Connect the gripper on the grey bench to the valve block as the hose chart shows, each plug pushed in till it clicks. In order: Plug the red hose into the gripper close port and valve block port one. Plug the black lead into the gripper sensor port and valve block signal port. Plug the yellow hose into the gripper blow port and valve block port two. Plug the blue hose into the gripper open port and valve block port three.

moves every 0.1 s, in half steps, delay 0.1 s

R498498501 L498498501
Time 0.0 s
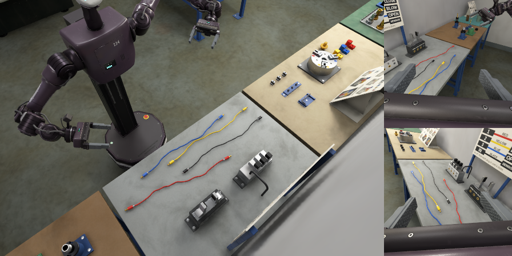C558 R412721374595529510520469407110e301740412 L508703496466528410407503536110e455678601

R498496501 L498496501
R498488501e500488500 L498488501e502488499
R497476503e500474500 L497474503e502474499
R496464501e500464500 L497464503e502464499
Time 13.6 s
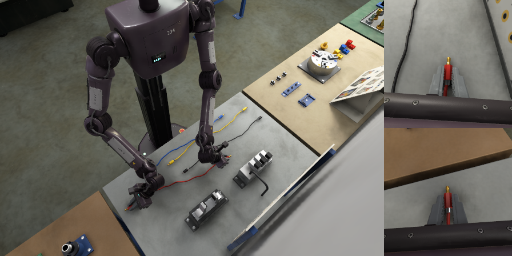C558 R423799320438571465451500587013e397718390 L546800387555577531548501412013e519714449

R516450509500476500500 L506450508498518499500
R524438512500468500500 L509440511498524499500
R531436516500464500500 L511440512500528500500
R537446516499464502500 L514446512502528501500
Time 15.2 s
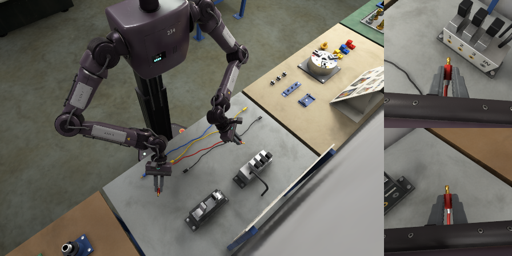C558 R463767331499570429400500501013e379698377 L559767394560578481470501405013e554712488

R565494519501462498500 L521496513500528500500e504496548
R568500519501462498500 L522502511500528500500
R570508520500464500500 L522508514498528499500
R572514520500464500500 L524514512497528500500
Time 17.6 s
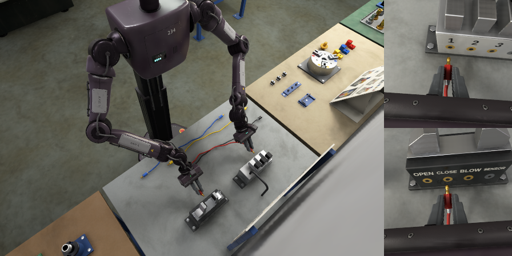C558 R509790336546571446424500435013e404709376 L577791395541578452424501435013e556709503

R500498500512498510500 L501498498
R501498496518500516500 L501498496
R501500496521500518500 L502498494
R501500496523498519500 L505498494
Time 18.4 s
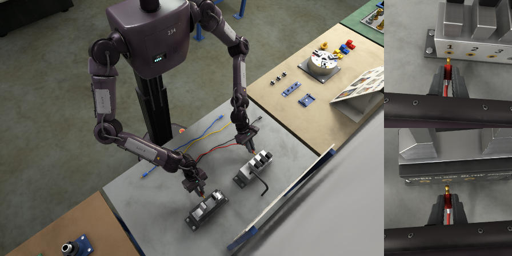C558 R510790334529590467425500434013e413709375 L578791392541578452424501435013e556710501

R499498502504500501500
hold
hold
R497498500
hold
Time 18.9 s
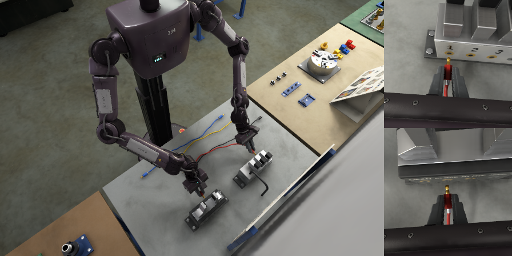C558 R510790334528591470425501434013e416709375 L579791392541578452424501435013e556710501

R498498499 L500500500
R501498496 L501500496
R505498494 L502498494
R505498494 L505498494
R504498495 L505498494
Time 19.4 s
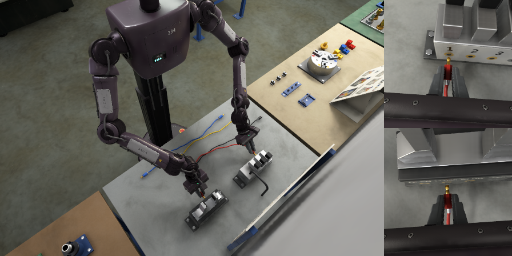C558 R510790333528591470425501434013e417709375 L579791391541578452424501435013e556710500

R502498494 L505498494
R504498493 L506498492
R508496491 L509498489
R513498485 L513498485
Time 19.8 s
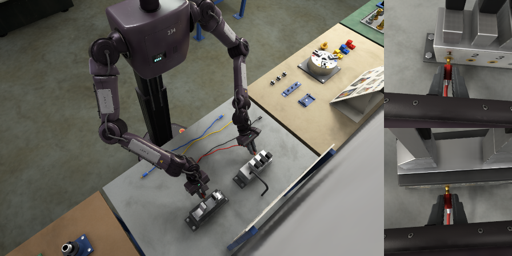C558 R511790332528591470425501433013e419709375 L580791390541578453424501435013e556710499

R514500483 L514500483
R514500483 L514500483
R517498480 L516500482
R518498479497500497500 L517500480497500500500
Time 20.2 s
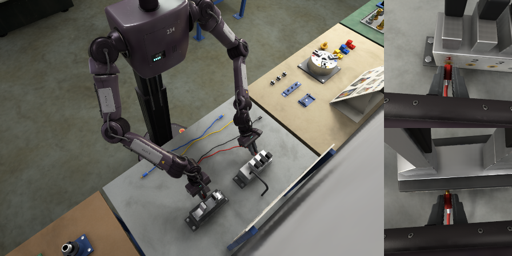C558 R512790331527592471425501433013e422708374 L582791389541578453424501435013e556711496

hold
R513498485 L509500489
R508498491 L502500494
R504498495 L499500502
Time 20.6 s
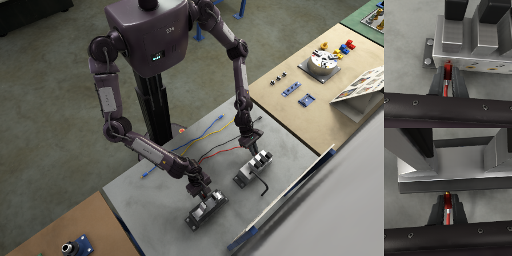C558 R513790330526592471426500433013e424707374 L582791388540578452424500435013e556711495

R500498500 L496500505
R499498502 L494500508
hold
hold
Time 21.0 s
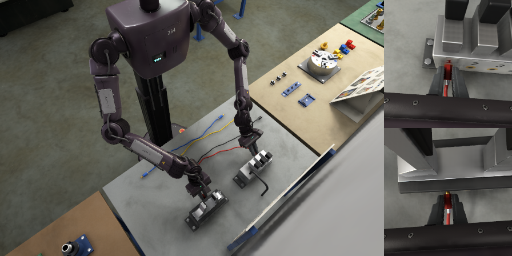C558 R513790330527592471425501433013e421708374 L582791388541577452424500435013e556710497

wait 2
R500498500
R501498498
R505498494
R510498488
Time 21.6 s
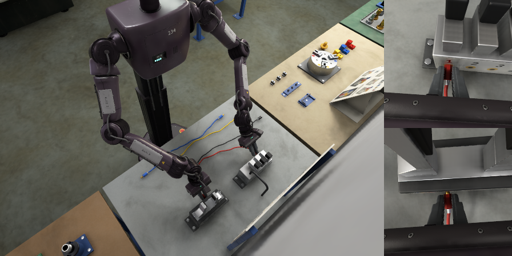C558 R513790330527592470425501434013e421708374 L582791388541577451424500435013e556710497

R514498480
R518498476
R519498474 L495500503
R517498477
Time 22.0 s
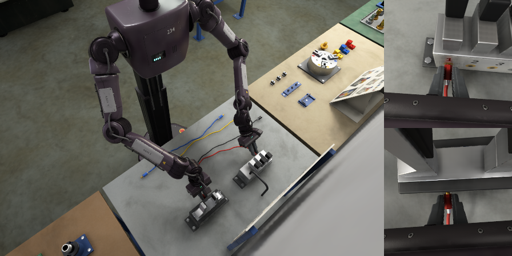C558 R513790330526593472426500433013e424707374 L582791388541577451424500435013e556710497

R509496487
R501496496
R499496502
R495496506
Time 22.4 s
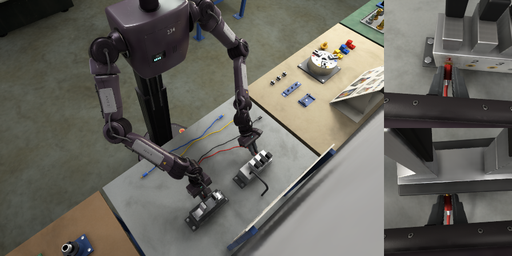C558 R513791330526592471425501433013e423707374 L582791388541577452424500435013e556710497

hold
hold
R498496506500500500510
hold
hold
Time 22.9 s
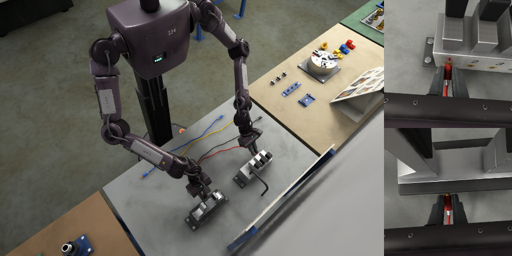C558 R513790330527591470425501434013e421708374 L582791388541577452424500435013e556710498

hold
hold
R495498503
R496500502498500499500
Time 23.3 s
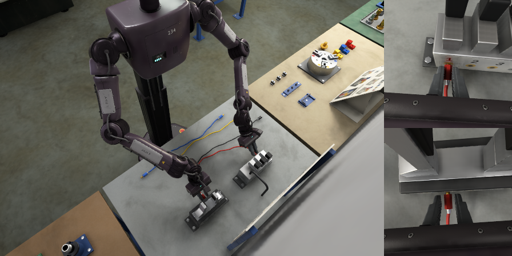C558 R513790330528591470425501434023e421708374 L582791388541577452424500435013e556710498

R497500500494500495500
R499500502488500490500
R499502502483500486500
R497502503479502482500
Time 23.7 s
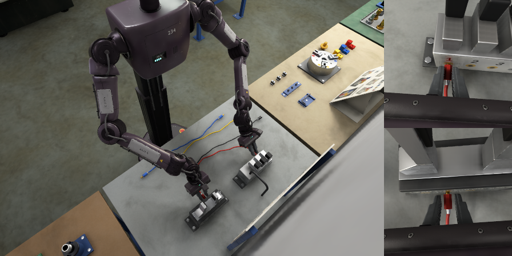C558 R513791330532588464425501434023e417708374 L582791388541577452424500435013e556710498

R497500503477502481500
R497500503477502481500
R497500500480502483500
R497500503485500487500
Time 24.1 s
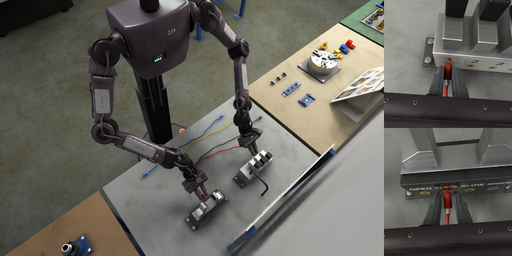C558 R513791331543576450424500435023e410709375 L582791388541577452424500435013e556710498

R499498502491500492500
hold
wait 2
R499498502500500500478
hold
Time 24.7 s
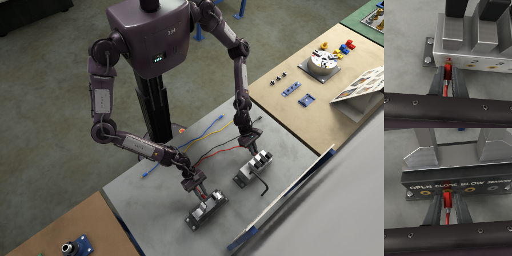C558 R513791331546571446424500435023e409709375 L582791388541577452424500435013e556710498

hold
hold
hold
hold
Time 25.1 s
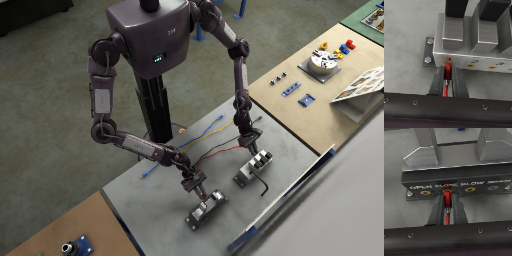C558 R513791331546571446424500435013e409709375 L582791388541577452424500435013e556710498

R500498497 L500500500
R504498493 L505500494
R510498488 L509500489
R514498483 L514500483
R515498479 L516500482
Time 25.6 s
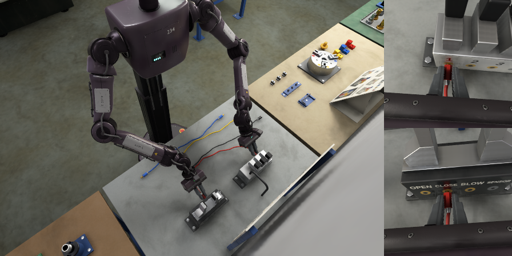C558 R513791331546571447424500435013e410709375 L582791388541578452424500435013e556710496

hold
R509498489 L509500489
R503498497 L504500495
R499498502 L499500502
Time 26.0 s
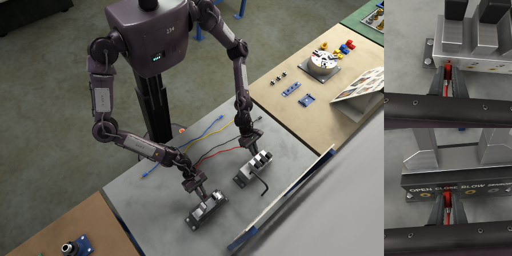C558 R513791330546572447424500435013e411709375 L582791388541578453424500435013e556711495

R496498505 L496500505
R495498506 L495500506
hold
hold
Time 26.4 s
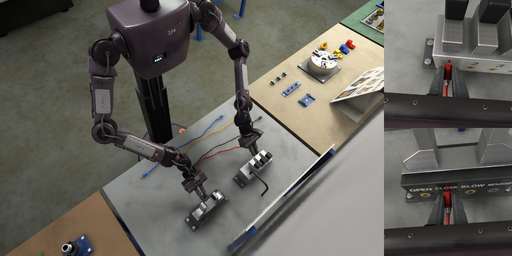C558 R513791330546571447424500435013e409709375 L582791388541577452424500435013e556710497

R493498505500500500516 L495500506500500500515
hold
hold
hold
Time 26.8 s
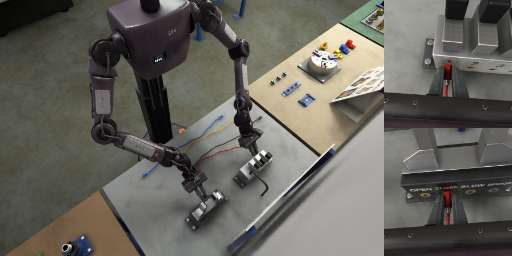C558 R513791330546571447424500435020e409709375 L582791388541577451424500435013e556710497

hold
hold
hold
hold
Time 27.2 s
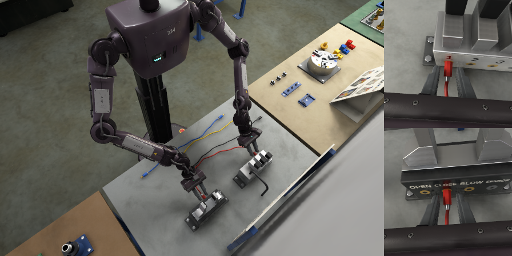C558 R512791331546571446424500435029e409709375 L582791389541577452424500435028e556710498

hold
R499498502
hold
L499498502
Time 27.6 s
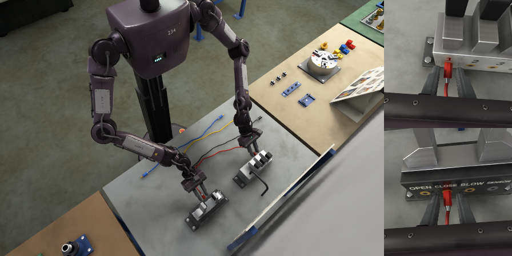C558 R513791330546571447424500435029e409709375 L582791388541577452424500435028e556710498

R497496503 L499496502
R492482509500502500500 L494482508
R486466517500506500500 L490464521500496500500
R476450532502516501500e474500506 L491448542501484498500
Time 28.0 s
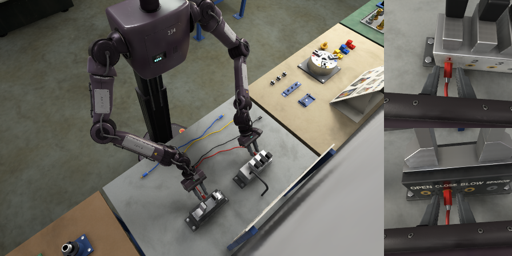C558 R512790331546571446424500435029e407709375 L581789389541577452424500435028e556710499

R468442544504526501500 L496440560500472497500
R471450546506534502500 L502448565500464497500
R476464540506536502500 L508464562500462497500
R481476534506538502500 L513476556500462497500
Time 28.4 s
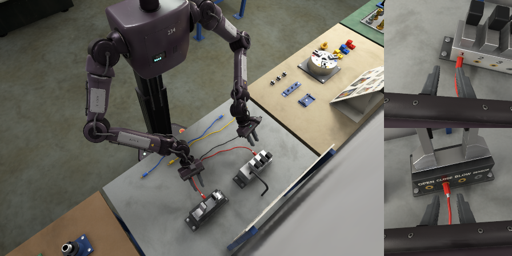C558 R506779339535573441413501450029e402709377 L581778400550577460437501422028e558706508

R482482530504538501527 L517482554500462497528
R484486531504536501500 L515486553500462497500
R481488531504536501500 L513488556501462496500
R480490533503536503500 L511490554501462496500
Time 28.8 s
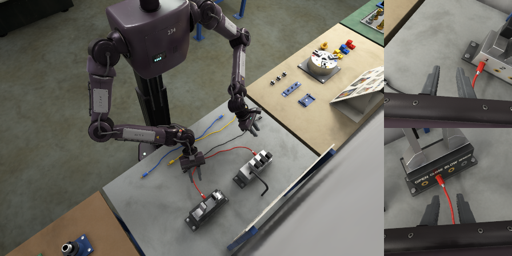C558 R503774346517576437403502476029e405711378 L584774412561576476462501408035e558705512

R481492531502536501500 L513492553500462497500
R482496530502536501500 L513498553500462497500
R482500530502536501500 L513500553500462497500
R484502528500534503500 L511502552501462498500
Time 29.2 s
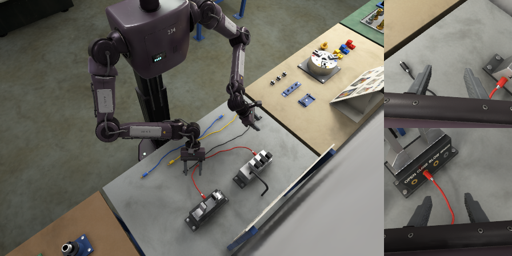C558 R499773354497577436400501507056e414712379 L588773425567574497493502400056e558705513

R484504528500532503500 L510506550501464498500
R482508530500534500500 L512508550501464496500
R481512528499534502500 L512510550501462496500
R482516527499534502500 L511516549500462497500
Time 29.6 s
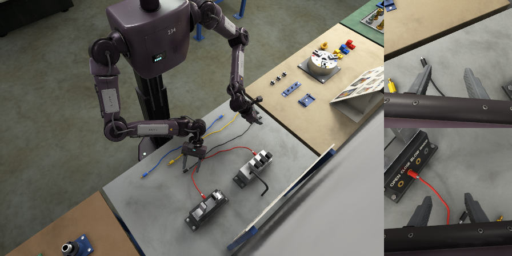C558 R496774359482577439404500529056e419713380 L591774435567573514518502402056e556706514

R484522528499536502500 L509522547500462497500
R484528525499536502500 L510526543500464497500
R485532524497536503500 L509530539500466497500
R486536520497538503500 L506534536500468497500
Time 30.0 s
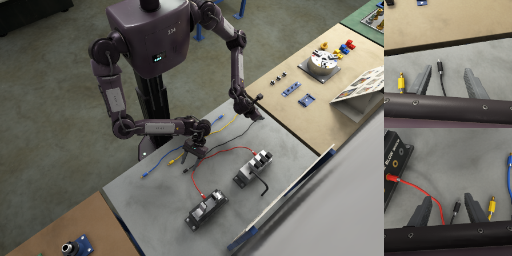C558 R493779365465576445415500553056e426716385 L593779445561572532545501411056e553709512

R489538517496536502500 L505538531500472497500
R491532513497526500500 L505530522501478498500
R492522509499516502500 L500520513500486500500
R495510503500510500500 L496508505
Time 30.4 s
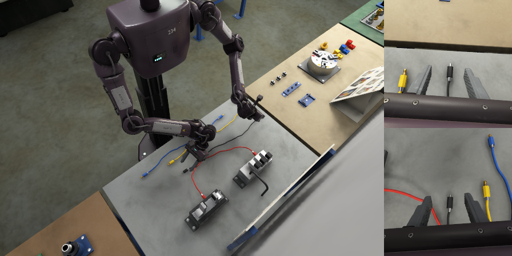C558 R491787368451574454432500573056e433719392 L595787452554571545563501423056e550713509

hold
L497498500
hold
R497500500500500500480 L500500500500500500480
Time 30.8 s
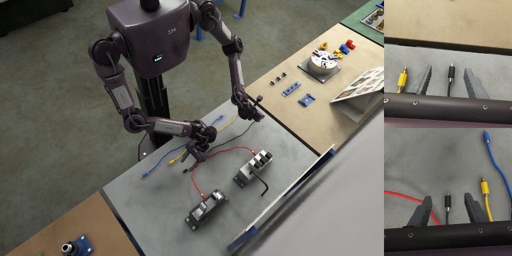C558 R490789369449574456435500576056e435719394 L595788453553571546565500424056e549714508

R495506496500502500500 L507506501500502500500
R492516494500504500500 L512514502500504500500
R491524495500508500500 L516524503501506498500
R493530496498508499500 L516530503500506500500
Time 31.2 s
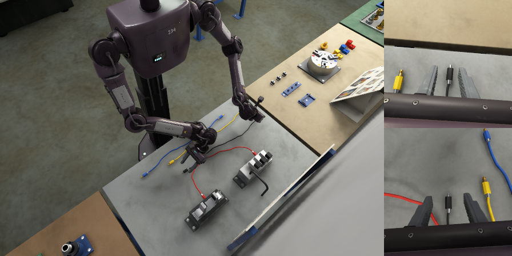C558 R490791368447574458437499578046e435719395 L598791453554571545564501423036e548714508

R494534498498506499500 L510532501500504500500
R496532499 L502532501
R497524500 L496524499498502499500
R497514500 L497512500
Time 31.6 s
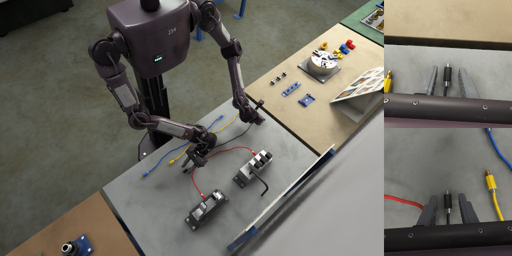C558 R489798367446573459440500580036e439720399 L600799453555571544562501421036e547716505

R497506500 L497504500
hold
hold
R497498500500500500464 L497498500500500500464
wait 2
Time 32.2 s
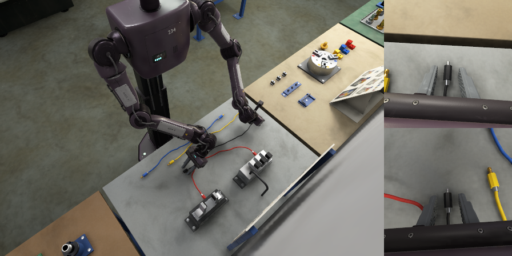C558 R489800367446573459440500580036e440720400 L600800453555571543561500421036e547716504

hold
hold
hold
hold
